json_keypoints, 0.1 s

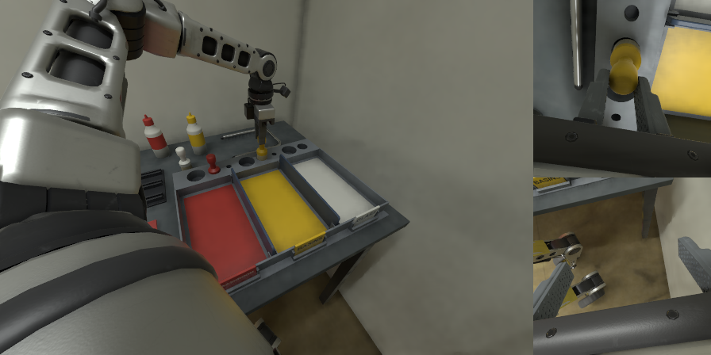R 379 -172 1054, 20 51 -84, 93 -36 0, 110. L 479 424 937, 2 7 -100, -47 -88 -7, 27. Base. Head 42 42. Camera 102 56 1236, 55 50 -67, 67 -74 0
{"right": {"points": [355.0, -233.1, 1154.5, 318.4, -148.3, 1054.1, 439.4, -195.6, 1054.1]}, "left": {"points": [477.1, 416.0, 1056.7, 468.3, 404.0, 935.4, 490.4, 444.9, 938.7]}, "base": [0.0, 0.0, 0.000], "head": [0.733, 0.733]}

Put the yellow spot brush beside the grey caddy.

{"right": {"points": [354.9, -233.2, 1154.4, 318.3, -148.3, 1054.0, 439.4, -195.6, 1054.0]}, "left": {"points": [476.7, 416.5, 1051.9, 470.2, 408.4, 930.9, 488.0, 441.4, 933.6]}}
